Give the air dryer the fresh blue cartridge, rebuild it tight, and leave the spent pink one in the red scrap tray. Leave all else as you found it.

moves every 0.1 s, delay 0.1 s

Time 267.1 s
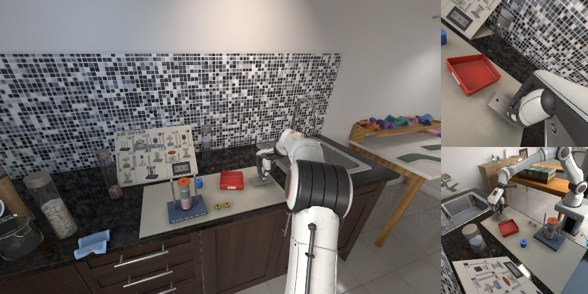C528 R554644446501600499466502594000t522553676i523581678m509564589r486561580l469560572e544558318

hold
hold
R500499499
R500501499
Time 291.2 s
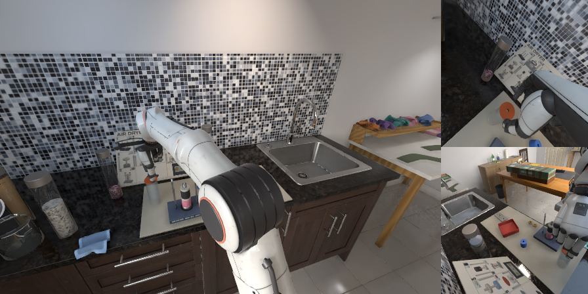C528 R424613409502600499443502582040t522524676i521609678m509562605r486557594l470556585e507550300

R501496499t500506500i500494500
R502492499t500511500i500489500
R503485499t500512500i500487500
R504479499t500511500i500488500
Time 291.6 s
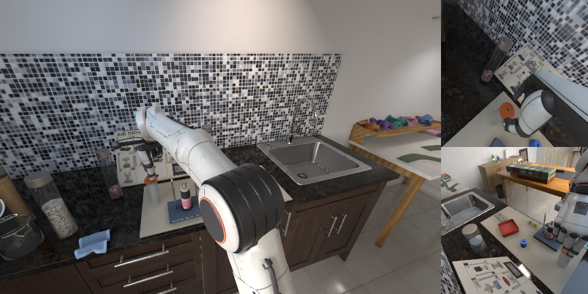C528 R424611409502600499443502582029t522531677i521601678m509562605r486557594l470556585e507550299

R508473497t500504500i500493500
R513471496t500503500i500496500
R521476494t500503500
R527485491t500502500i500496499
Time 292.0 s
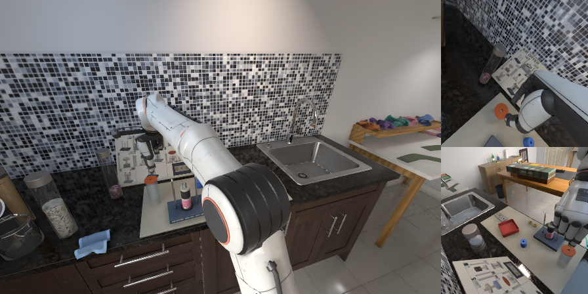C527 R428595407501600500443501582017t522538677i522593679m509562605r486557594l470556585e510543296

R532493490t500506499i501492498m500500497r500500497l500500498
R533497489t500501500i500500499m499500500r500500501l500499500
R534499489r500500501l500500501
R534499489i499505501l500500501
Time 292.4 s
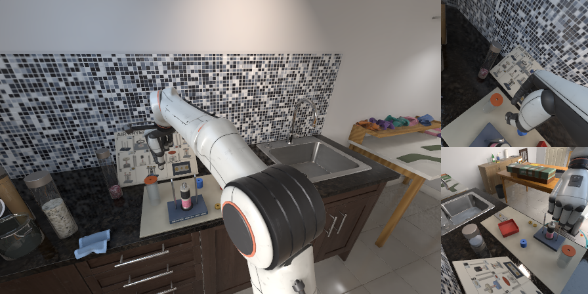C528 R441598404501600500443501582011t522542676i522588677m509562604r486557593l470555584e518544289

R535499489i499502501
R534500489
R532504490
R529509491
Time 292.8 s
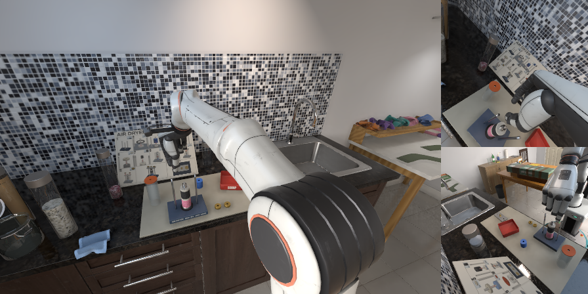C528 R456598399501600500443501582014t522541677i522591678m508562605r486557594l470556585e524541280

R519517494
R508522497
R503522499
R501518500
